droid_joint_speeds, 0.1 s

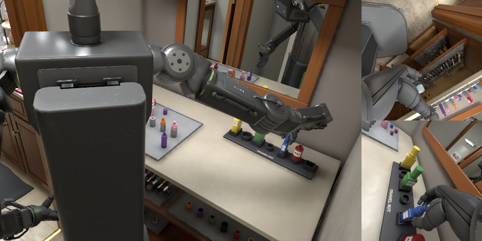R joints -35 57 51 40 101 -67 -81, 167 -743 916, -1 0 -100, 100 -2 -1, 29, tips 13 19 104, 20 60 105, 5 60 105, -8 33 54, -18 32 49. L joints -54 7 2 96 107 -50 55, 146 114 815, 64 -73 22, -5 25 97, 81, tips 13 10 103, 18 -89 104, 3 -90 105, -11 -90 102, -24 -88 86. Torso joints 848. Base. Camera -620 -2 1621, 78 -28 -56, -28 -96 8

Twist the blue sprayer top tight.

[0.03, 0.01, -0.02, -0.03, 0.00, 0.00, -0.01, 0.64, 0.000, 0.000, 0.000, 0.000, 0.000, 0.000, 0.000, 0.000, 0.000, 0.000, 0.000, 0.000, 0.000, 0.000, 0.000, 0.00, 0.00, 0.00, 0.00, -0.01, 0.01, 0.01, 0.00, 0.000, 0.000, 0.000, 0.000, 0.000, 0.000, 0.000, 0.000, 0.000, 0.000, 0.000, 0.000, 0.000, 0.000, 0.000, 0.000, 0.000, 0.000, 0.00]
